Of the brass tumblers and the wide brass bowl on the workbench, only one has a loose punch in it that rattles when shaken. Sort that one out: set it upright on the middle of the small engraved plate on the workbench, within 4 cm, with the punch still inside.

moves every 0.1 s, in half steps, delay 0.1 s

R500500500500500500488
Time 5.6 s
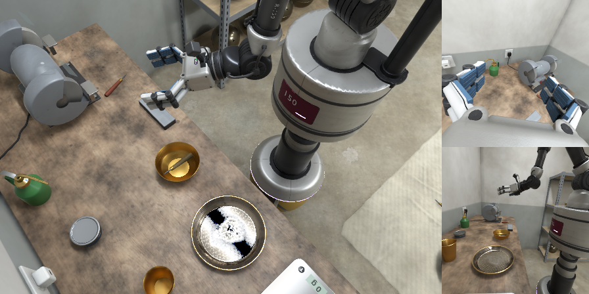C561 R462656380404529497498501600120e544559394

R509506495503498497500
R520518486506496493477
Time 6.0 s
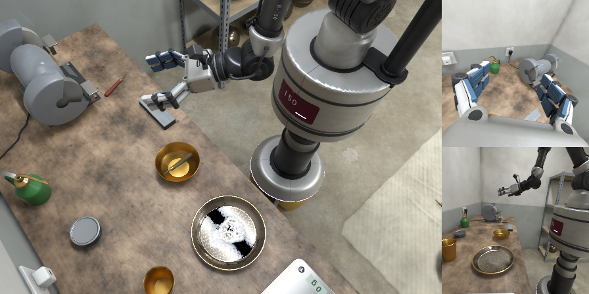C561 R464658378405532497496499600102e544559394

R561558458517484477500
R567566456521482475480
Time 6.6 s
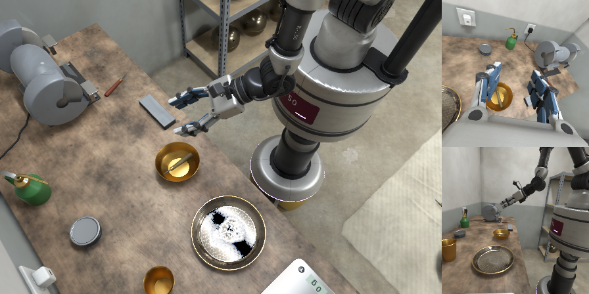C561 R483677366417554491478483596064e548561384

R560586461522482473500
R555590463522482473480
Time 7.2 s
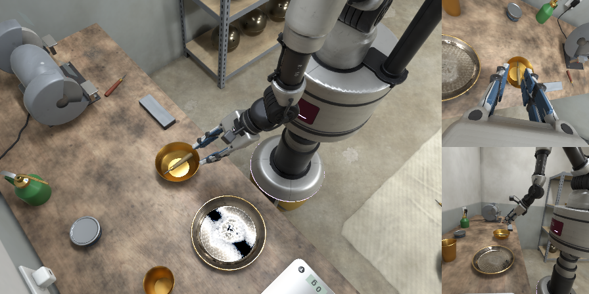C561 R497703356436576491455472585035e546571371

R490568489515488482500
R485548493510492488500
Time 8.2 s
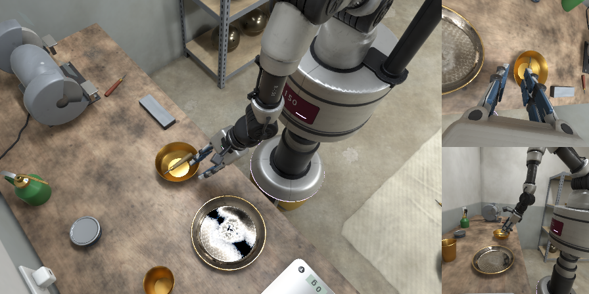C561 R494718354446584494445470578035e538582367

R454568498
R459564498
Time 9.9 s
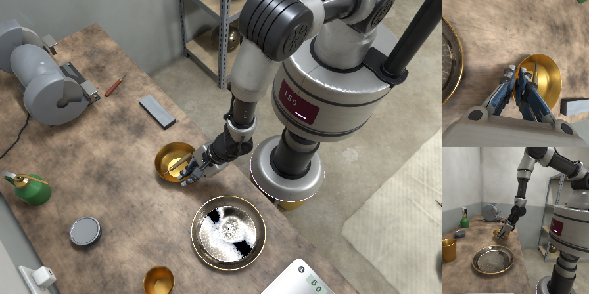C561 R482736353446584494445470578009e527601366

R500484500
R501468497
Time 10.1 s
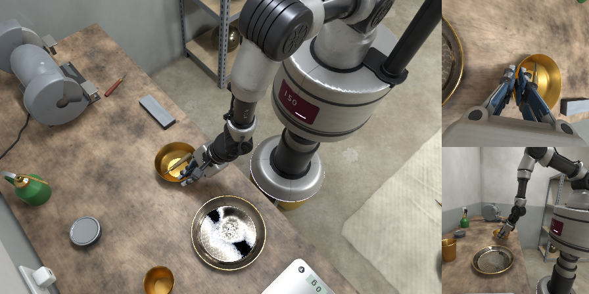C561 R482736353446584494445470578009e527601366

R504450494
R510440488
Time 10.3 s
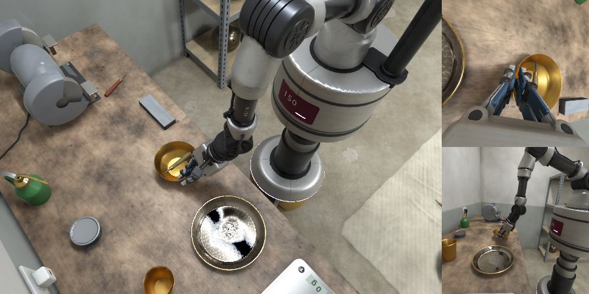C561 R482733353446584494445471578010e527599367

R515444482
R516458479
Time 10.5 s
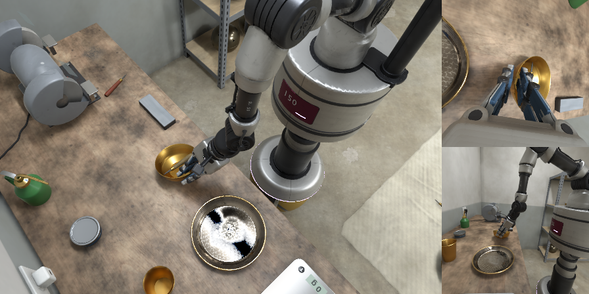C561 R483728352446584494445471578016e530593367

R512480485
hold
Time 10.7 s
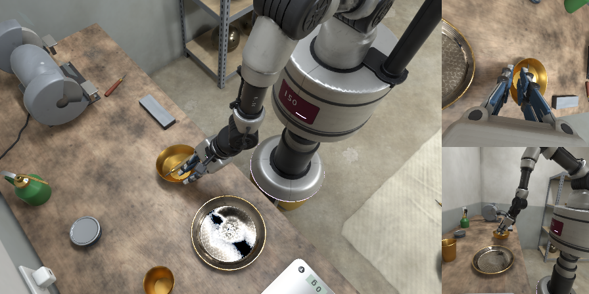C561 R485723350446584494445470578016e533589367

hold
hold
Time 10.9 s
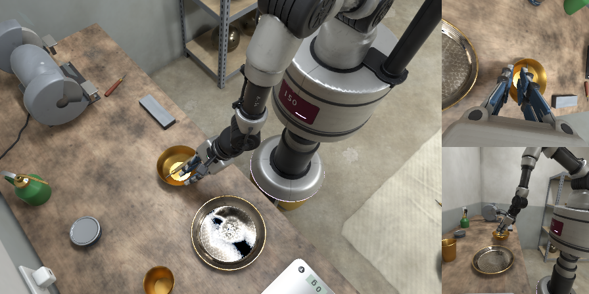C561 R485722349446584494445470578016e534588367

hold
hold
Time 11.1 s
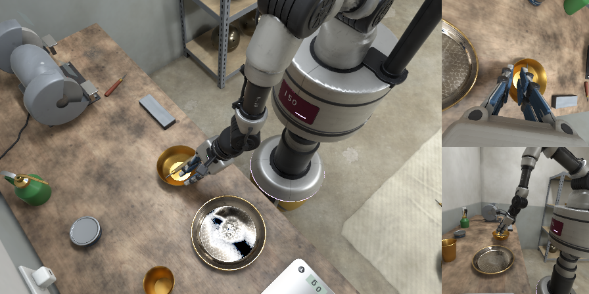C561 R485722349446584494445470578016e534589367

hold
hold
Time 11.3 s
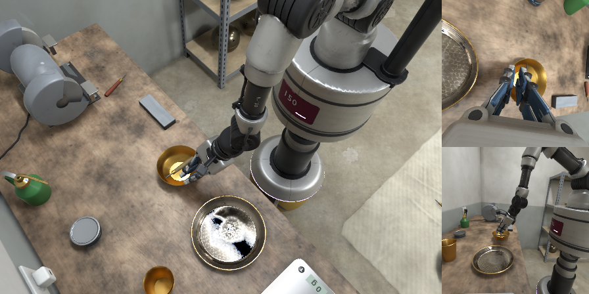C561 R485722349446584494445470578007e534589367

R501506497500500500535
R502512493
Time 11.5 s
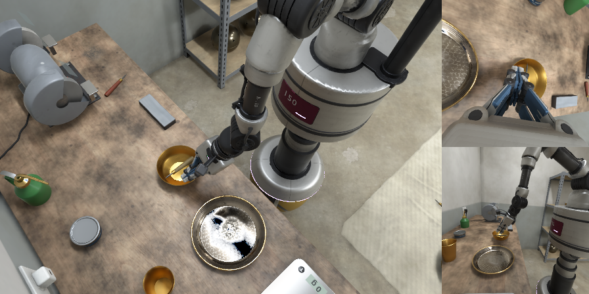C561 R485722349446584494445470578000e534589367

R502520493
R502524495
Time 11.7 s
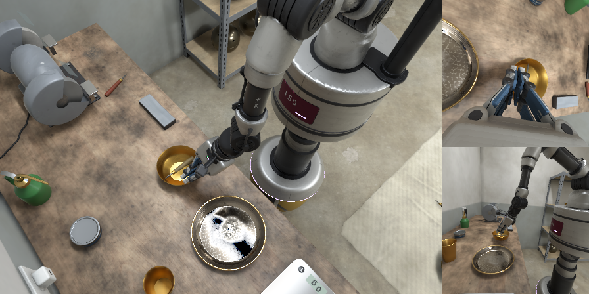C561 R485723349446584494445470578006e533590366

R500530500
R499532503
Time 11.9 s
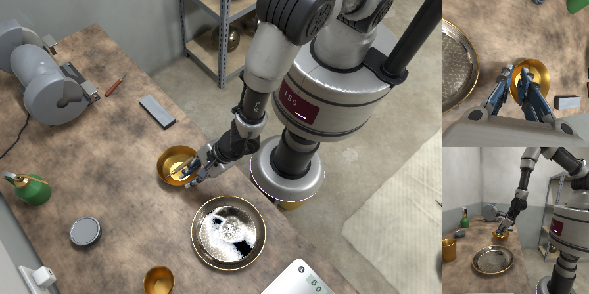C561 R486726348446584494445470578023e533592365

R495532504
R494532507
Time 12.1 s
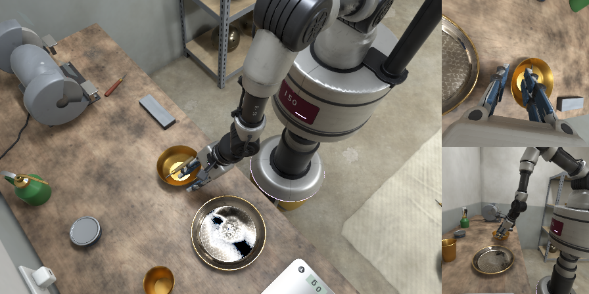C561 R485729348446584494445470578035e532594364

R495532508
R495530508
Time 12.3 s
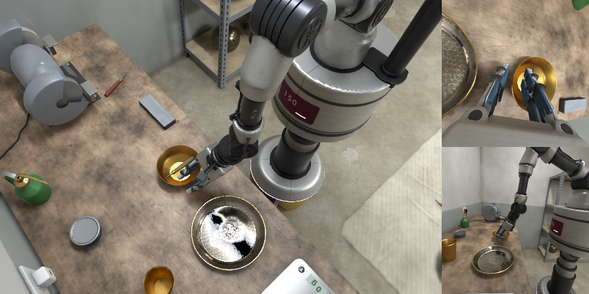C561 R485732349446584494445470578035e531597364

R498518505
hold
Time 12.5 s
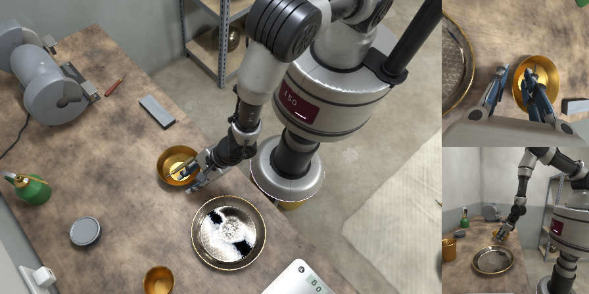C561 R484735349446584494445470578035e529600364

hold
R500500500500500500465
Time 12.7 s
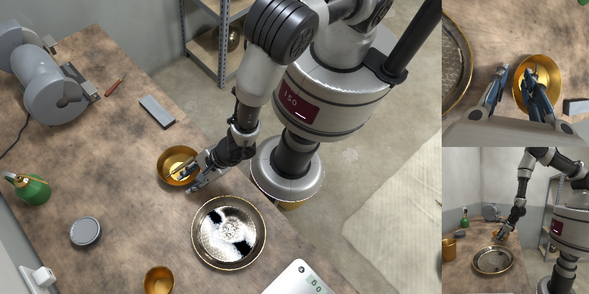C561 R484736350446584494445470578035e529601364

hold
hold
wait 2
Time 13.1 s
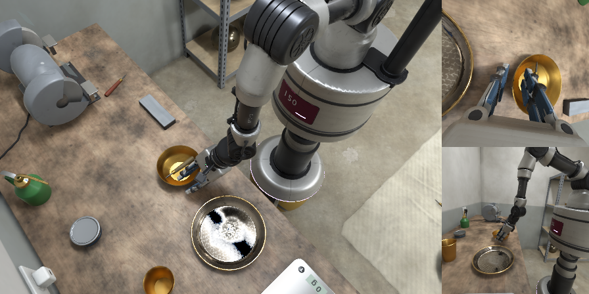C561 R484736350446584494445470578035e529601364

hold
hold
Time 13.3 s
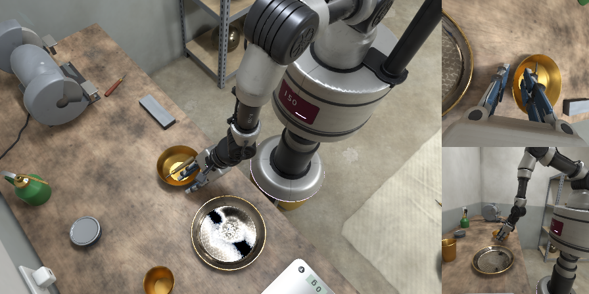C561 R484736350446584494445470578029e529601364

hold
hold
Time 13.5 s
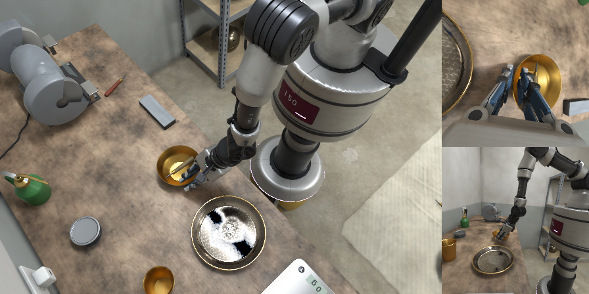C561 R484736350446584494445470578013e529601364

hold
R500496500
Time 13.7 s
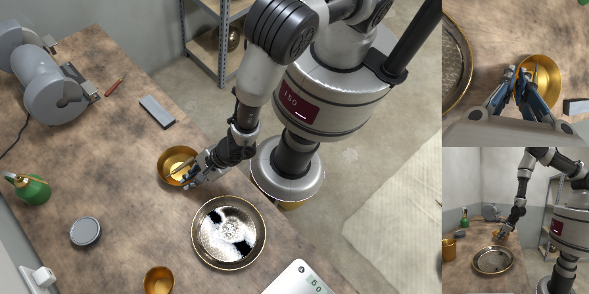C561 R484736350446584494445470578009e529601364

R500484500
R501468497
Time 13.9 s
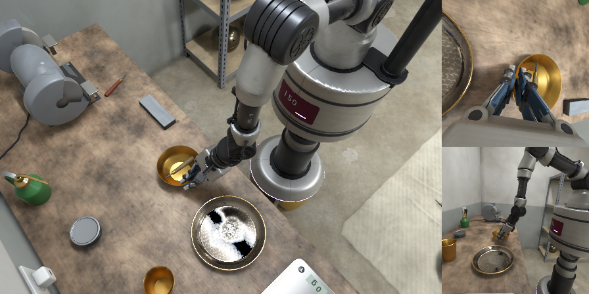C561 R484736350446584494445470578009e529601364

R504450494
R509440488
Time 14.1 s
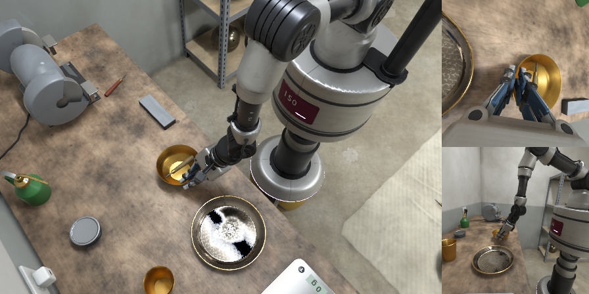C561 R484733350446584494445471578009e530598364

R515444482
R516458479
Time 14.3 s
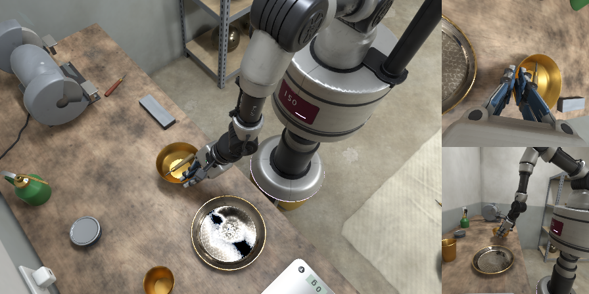C561 R485728349446584494445471578009e532593365

R513478484
hold
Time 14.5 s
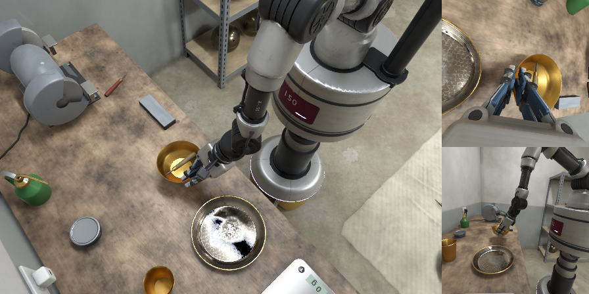C561 R487723347446584494445471578009e535589365

hold
hold
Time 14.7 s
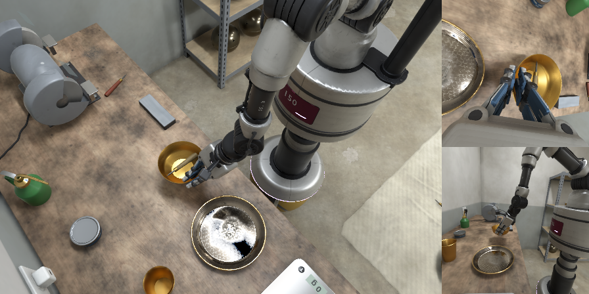C561 R487722346446584494445470578009e536588365

R517494483501492502500
R538490465501484502500
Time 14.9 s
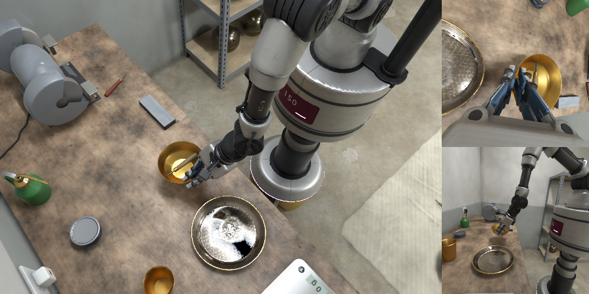C561 R487722346446584494445471578009e536588365

R562488443501476502500
R577490431500470500500
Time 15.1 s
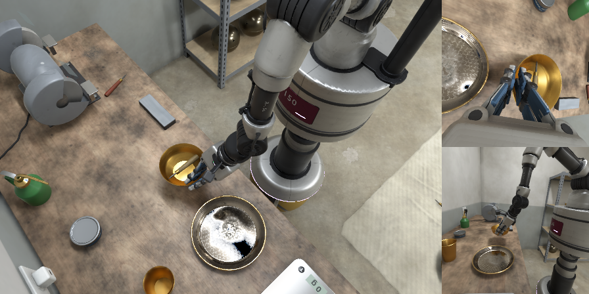C561 R490721343446584491441470575009e538588363

R586492421502466499500
R591492418502462499500
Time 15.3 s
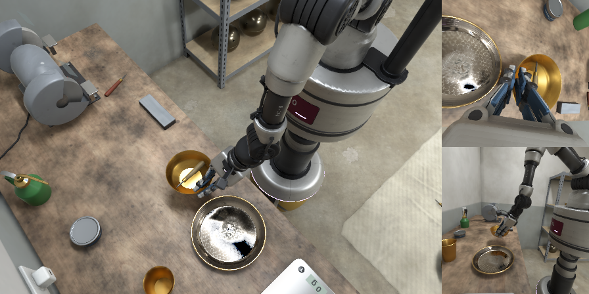C561 R497720336447584487435470570009e543587360

R592496415500462500500
R591500418500462500500
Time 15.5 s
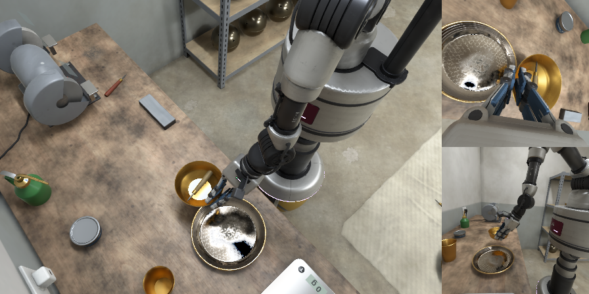C561 R506720328449584481427470561009e549586357

R589512418500462500500
R585526424500464500500
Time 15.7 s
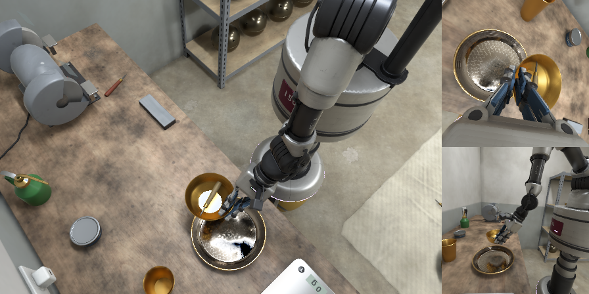C561 R515720320452584474420470551009e554586354

R562546443500468500500
R538556465499474498500
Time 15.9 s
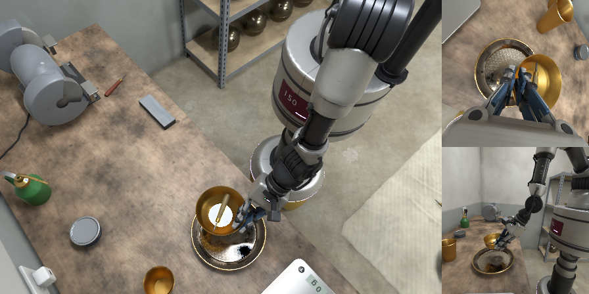C561 R523722313455584469414469541009e559588350

R516556486499484498500
R505544496
